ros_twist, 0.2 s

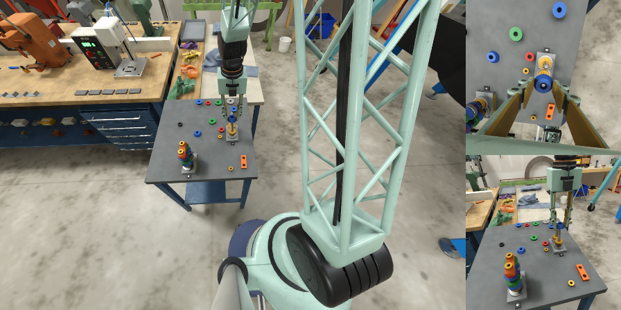R 651 180 191, -1 0 -100, 0 -100 0, 48. Camera 48 207 793, 51 -3 -86, -5 -100 0

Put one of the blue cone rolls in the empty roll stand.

twist: {linear: {x: 0.000, y: 0.000, z: -0.050}, angular: {x: 0.00, y: 0.00, z: 0.00}}
gripper: {position: 0.045}
